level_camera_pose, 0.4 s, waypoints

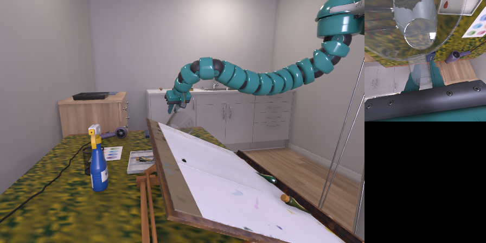R -48 175 1035, -30 75 59, -89 0 -45, 22. Camera 388, 0 22 98, 100 1 0
R488544509470575559411500455022

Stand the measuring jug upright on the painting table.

R484547520482591537410500456002
